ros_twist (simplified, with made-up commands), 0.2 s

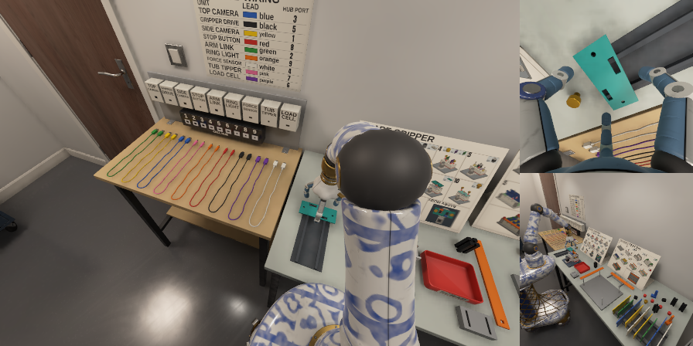R 473 113 844, 0 0 -100, -48 87 -1, 104, tips 0 -60 147, 52 30 147, -52 30 147. Base. Camera 14 177 1477, 63 22 -75, 33 -94 0

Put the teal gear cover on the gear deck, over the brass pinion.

twist: {linear: {x: 0.002, y: -0.002, z: -0.001}, angular: {x: -0.02, y: 0.02, z: 0.01}}
gripper: {position: 0.104}
thumb: {thumb_x: 0.000, thumb_y: 0.000, thumb_z: 0.000}
index: {index_x: 0.000, index_y: 0.000, index_z: 0.000}
middle: {middle_x: 0.000, middle_y: 0.000, middle_z: 0.000}
cmd_vel: {linear: {x: 0.000, y: 0.000}, angular: {z: 0.00}}
